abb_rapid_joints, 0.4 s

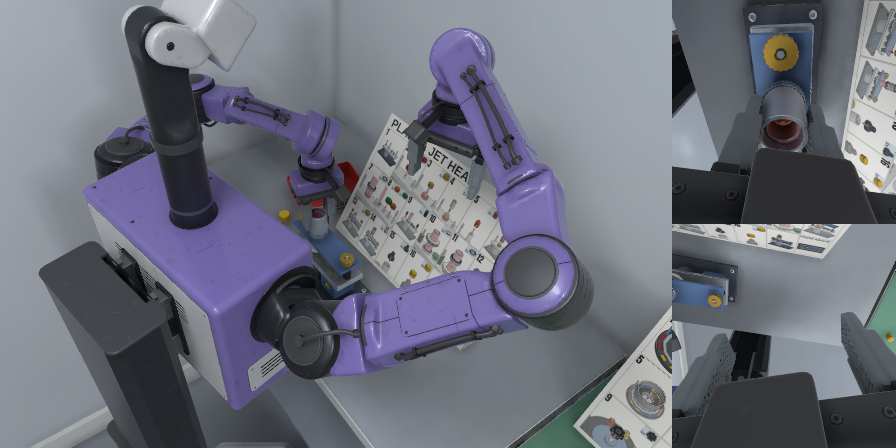R joints 139 49 76 107 -5 -130 95, 400 -181 383, 0 0 -100, 19 -98 0, 94. L joints 80 37 103 127 -48 -125 -161, 352 69 153, 0 0 -100, 92 -39 0, 37. Torso joints 825. Base. Camera -257 -594 1014, 51 51 -70, 71 -71 0
T_ROB_R: MoveAbsJ [139.4,48.6,76.0,107.1,-5.4,-129.6,94.8], vmax, fine, tool0;
T_ROB_R: g_MoveTo 94.0;
T_ROB_L: MoveAbsJ [80.3,36.9,102.7,126.8,-48.4,-124.8,-160.5], vmax, fine, tool0;
T_ROB_L: g_MoveTo 37.2;
Set_torso [824.7];
Set_base [0.0,0.0,0.0];

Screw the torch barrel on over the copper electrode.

T_ROB_L: MoveAbsJ [80.3,36.9,102.7,126.8,-48.3,-124.8,-160.7], vmax, fine, tool0;
T_ROB_L: g_MoveTo 48.2;
